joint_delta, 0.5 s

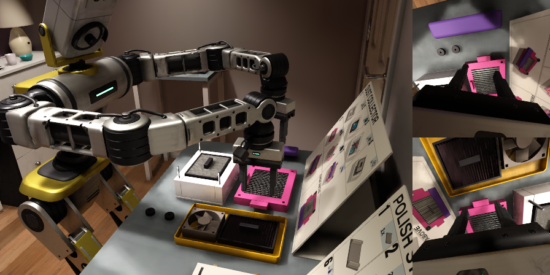R joints 90 8 -90 60 -90 90 -39, 540 -26 870, 0 0 -100, -100 -1 0, 58. L joints 93 31 -87 76 -88 95 114, 532 171 913, 0 0 -100, 93 -36 0, 57. Torso joints 325. Base. Camera 710 -734 1351, -35 83 -43, 93 36 -6

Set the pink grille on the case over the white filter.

R482500492499491482499500 L452495482487466444673500 B500500500
